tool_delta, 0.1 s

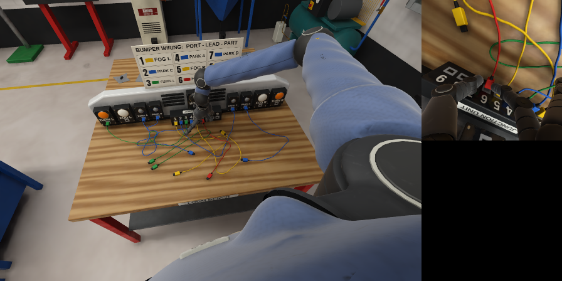R -46 839 777, -1 96 28, -83 15 -54, 75, tips 0 -29 178, 15 126 155, -15 9 179. Base. Head -30 53. Camera 1752, 0 80 60, 100 0 0

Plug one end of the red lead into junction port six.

R508504500499501494502t500500499m500505499 B500500500
